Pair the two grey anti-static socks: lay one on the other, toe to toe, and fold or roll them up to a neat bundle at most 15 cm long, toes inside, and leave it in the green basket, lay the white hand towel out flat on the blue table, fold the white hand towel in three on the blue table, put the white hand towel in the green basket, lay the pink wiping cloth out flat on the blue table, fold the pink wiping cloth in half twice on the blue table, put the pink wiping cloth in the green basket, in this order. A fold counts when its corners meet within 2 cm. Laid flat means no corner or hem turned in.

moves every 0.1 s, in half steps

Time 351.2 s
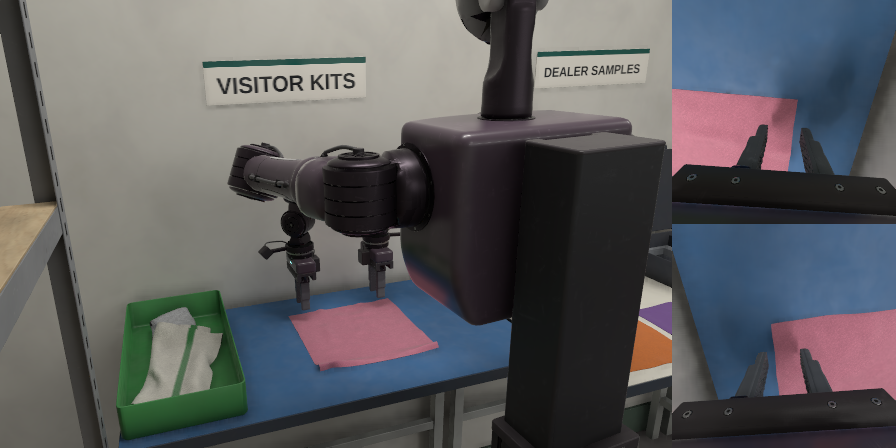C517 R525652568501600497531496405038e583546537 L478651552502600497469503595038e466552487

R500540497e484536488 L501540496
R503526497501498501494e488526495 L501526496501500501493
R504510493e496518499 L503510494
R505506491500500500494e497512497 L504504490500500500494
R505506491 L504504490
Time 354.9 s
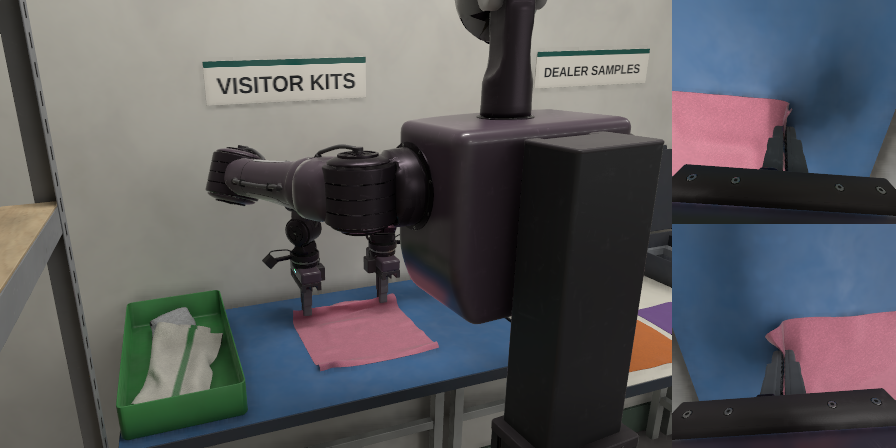C517 R528650559499600503532503405002e592544541 L481650543499600503468497595002e455550478

R521440445514500505500 L521438445514500505500
R520436443514500505500e535452503 L520436443513500504500
R523438440514500505500 L522438441513500504500
R524448438514500505500 L523448440514502505500e471474452
R523470440516500504500 L523470440517502505500
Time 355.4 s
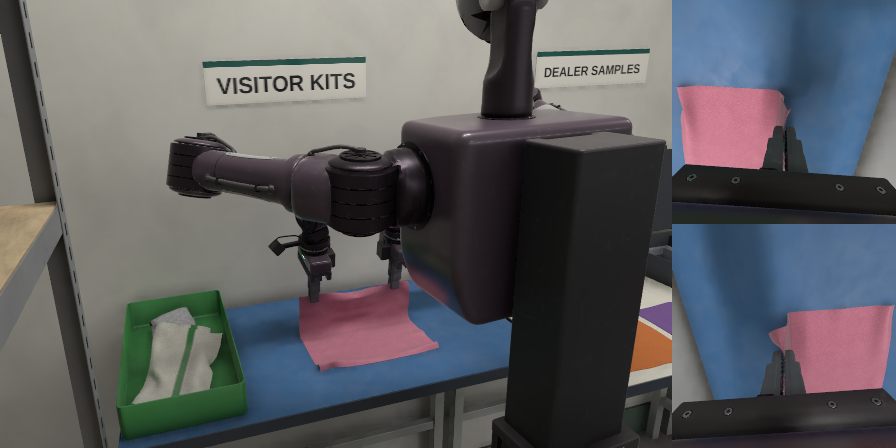C517 R534634543494598518531519407002e603532542 L486634527494598518469482593002e444542463

R522494441517500505500 L523494442517500505500
R519520447514500505500 L521520445514500505500
R518536454513502504500 L518536451514500505500
R516536463513500504500 L516536463513500504500
R512528470510500504500 L512528473509500502500
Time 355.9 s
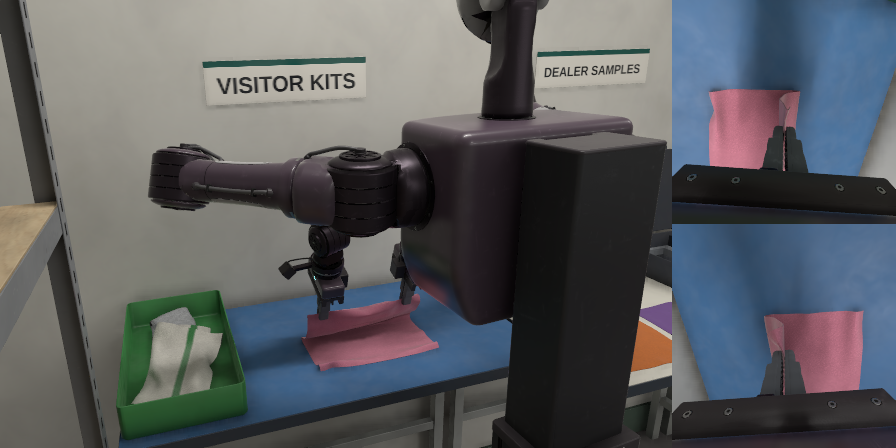C517 R539639529490594531529533410002e598535541 L491639513490594532470467590002e440546455

R508516483 L508514483
R505504494
hold
hold
hold
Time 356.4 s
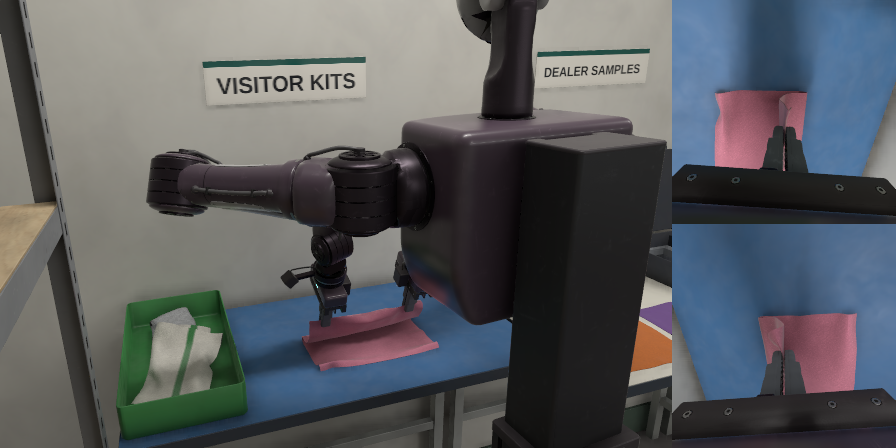C517 R539641527489594533529535411002e597536541 L492641511490594533471465589002e439548454

hold
R501490501 L501496501501500501500
R503484503 L502496504
R505494494504500501500e490490496 L506506497503500503500
R508510483506500503500e481502496 L509518484506500503500
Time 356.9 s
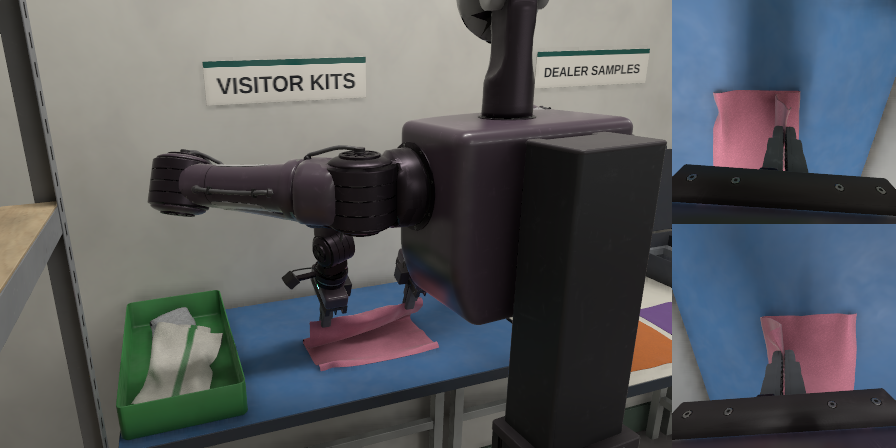C517 R540640527489593535529537411002e596535541 L493642511488593535471464589002e440548454

R510526471506500503500 L512530473507502501500
R513538466507500501500 L513536466507502501500
R513542466 L513536466504500501500e498520493
R510540471504500501500 L510534471504500501500e501514496
R510536477 L510528477e501514496
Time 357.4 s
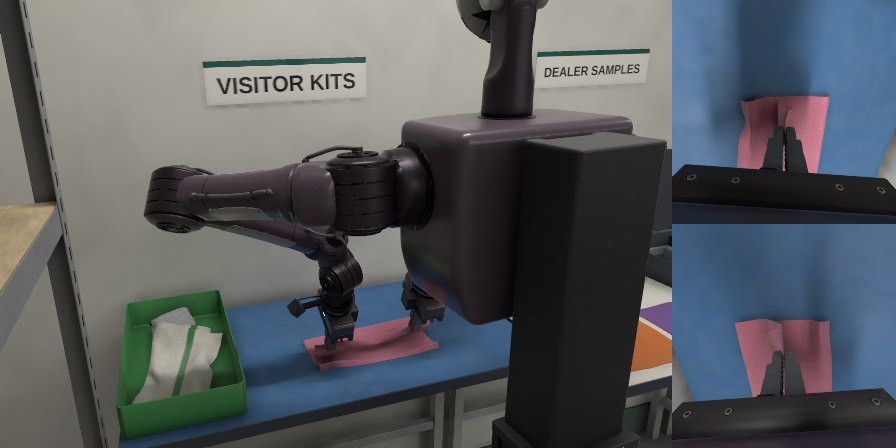C517 R542650518488591539529541413002e588543539 L495652503488591539472459587002e439553452

R509532481 L509524481e501514496
R508526486 L506518484e501510496
R505516488500500500510 L505512488500500500510e500506497
R502508491500500500508 L504506493500500500508e501504499
R503502497 Le503502500
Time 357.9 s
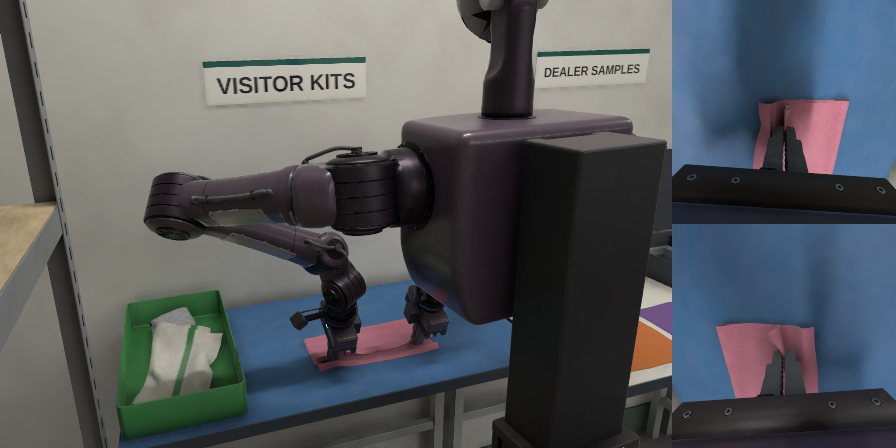C517 R543655515488591539529541413004e585548538 L496655500488591539472459587002e439556451

hold
hold
hold
hold
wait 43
R501500499497502500503 L501500499497500500503
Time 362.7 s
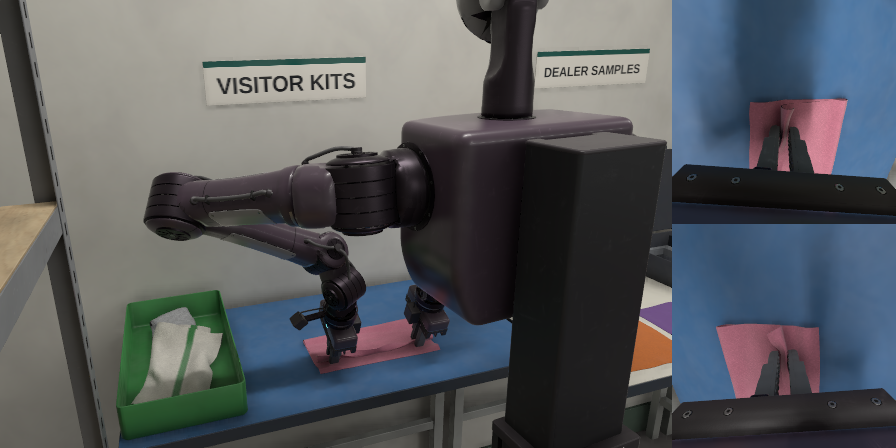C517 R543655515488591539528541413010e585548538 L496655500488591539472459587010e439556451

R503500497486502495500 L503500497486500495500
R505500494473500491515 L505500494473500491515
R505502491466500490500 L507502490466500490500
R505502488466500490520 L507504487463500490505
R504502487466500490500e532496510 L505502488464500489500
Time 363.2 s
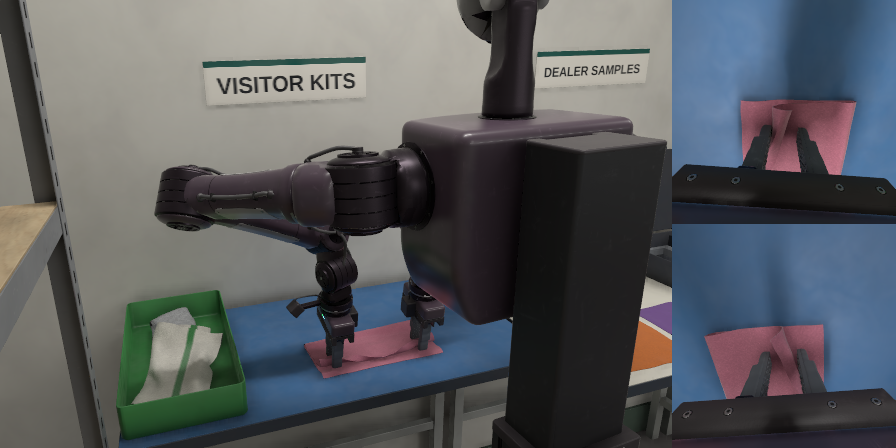C517 R544656514497599512530513406030e595547542 L497656498496599512470488594030e441554457

R504502487466500490500 L504500490467500489500
R505496486474500493500 L505494486476500494500
R508492480484500496500 L508492480484500496500
R509490478493500499500 L509492478
R509494478 L509494478499500499500
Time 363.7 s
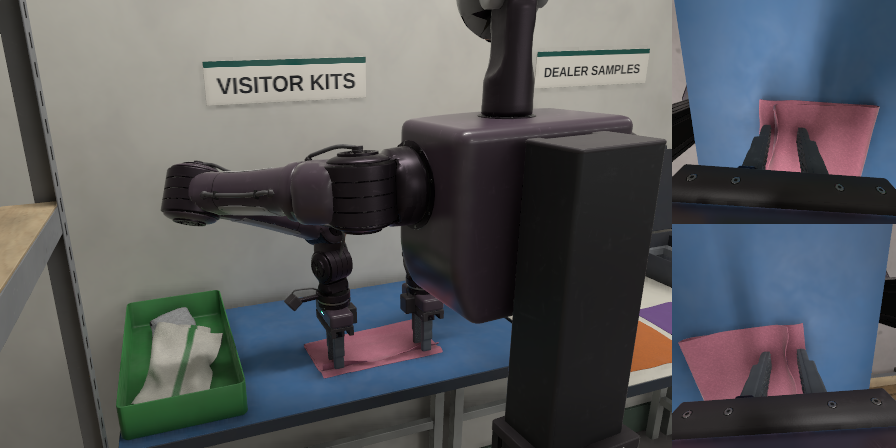C517 R546655509501600495530495405030e599546543 L498655494502600495470505595030e443553460

R508500480 L508500480
R506506481 L506506481
R505510486 L506510484
R505512488 L505512488
R505508494 L504508493
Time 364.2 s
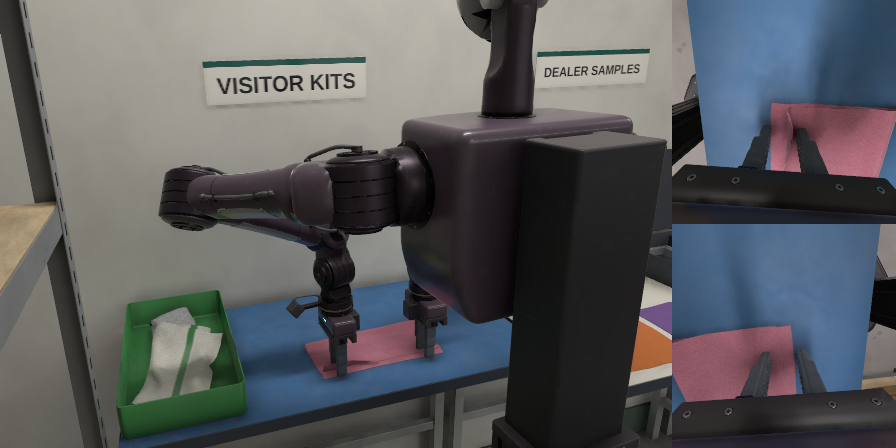C517 R547657505501600496530495405031e598548542 L499657490502600496469505595031e442555459

L503502494
R504490498 L503490497
R504472498 L500472500
R500450503504500501500 L500448506504500501500
R502438507509500502500e504454498 L500438506510502504519e493464490
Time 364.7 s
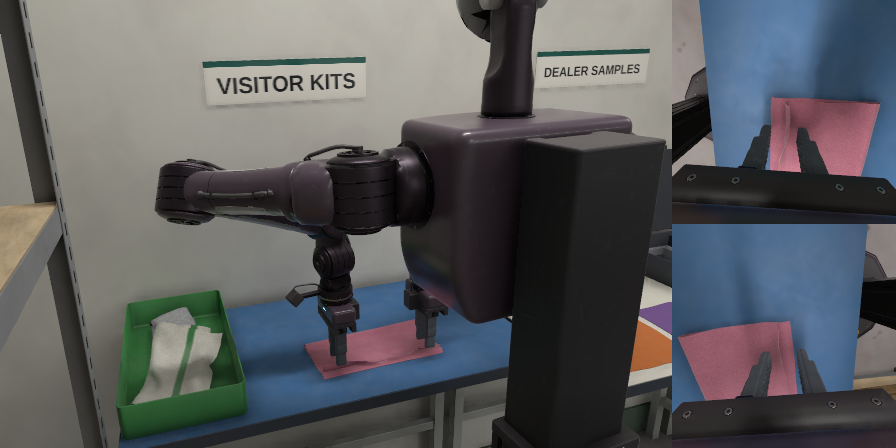C517 R547649506501600498530498405030e600545543 L499649491501600498469502595030e441552457

R519454509507500501500 L496460507509516502500
R539474514 L493486510503530500500
R559480525 L491498519500546500500
R572476531 L490498523501558501500
R580474531e597472495 L488496522503564500500
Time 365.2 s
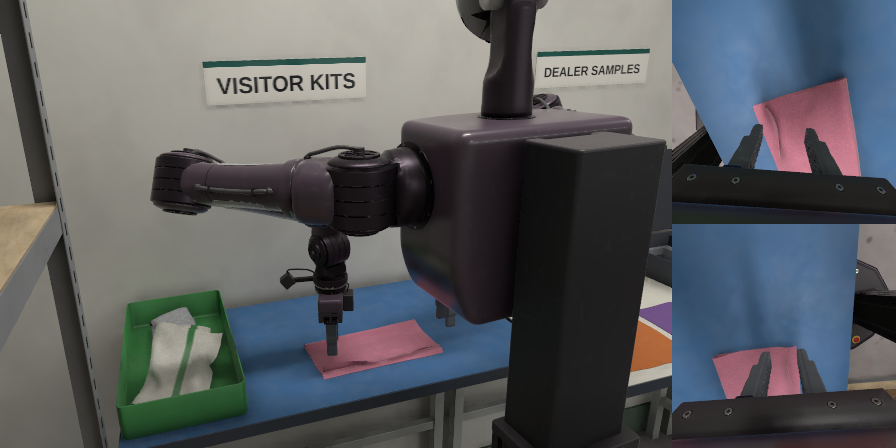C517 R561641512500600500530500405030e614537543 L496645495501600501509499600049e440548456

R585474529e603472486 L487496520501566499500
R583472531 L485498522501568499500
R582472532 L484498523503568500500
R583472534 L485498522503568500500e503486506
R583472534e607496446 L485496522503568500500e502484510
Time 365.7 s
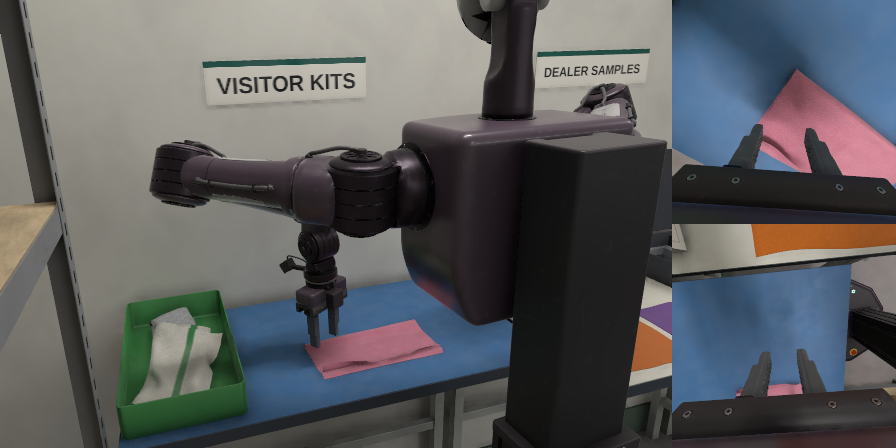C517 R584633522500600500530500405030e646532535 L492645502503600501568497573049e440545456

R582474529e600502439 L485496522503566500500e503488508
R576476527e588512437 L487498520503562500500e502490510
R563480523e569518444 L488498516501552499500e502492510
R546484518e545514460 L491498513501538499500
R523490510501498499500 L495498506500520500500
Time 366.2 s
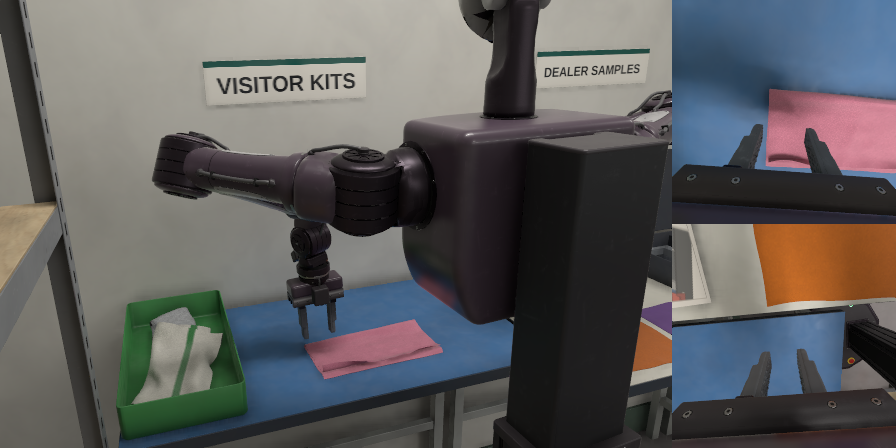C517 R601628528500600499531500405030e669535519 L489645507504600501594496533049e441541458

R506496503
L497500497
hold
hold
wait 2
R499498499
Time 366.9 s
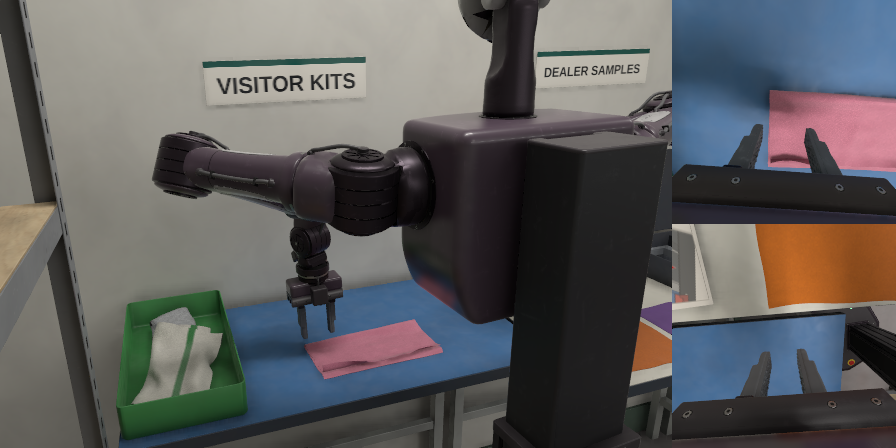C517 R601628529500600500531500405030e669535518 L489645507504600501594496532049e441541458

hold
hold
hold
R479506494500500500470 L501500493501500501460
R454512488 L504500490501500501460
